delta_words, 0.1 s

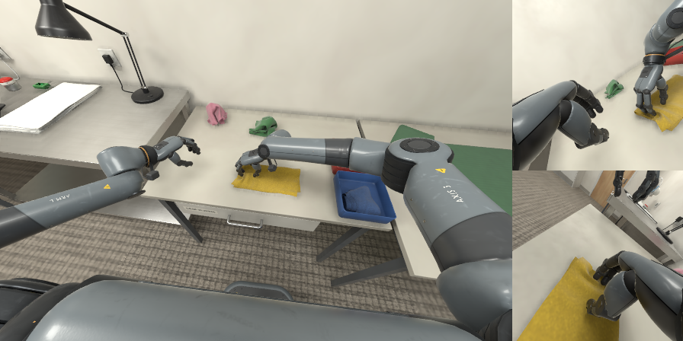R -29 598 449, -1 100 0, -97 -1 23, 39, tips 17 23 122, 26 79 124, 6 78 123, -13 40 65. L -231 466 425, 36 89 29, -39 42 -82, 31, tips 16 -23 124, 26 -70 125, 6 -71 125, -15 -71 121. Base. Head 6 52. Camera 1418, 0 79 62, 100 0 0

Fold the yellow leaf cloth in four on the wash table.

R left 2 up 1 away 1 tipaway 0 close 39t503530490i499481497m500482496r500500497 L right 0 open 1t500500500i500501500m500500500r500500500 B500500500 E499500
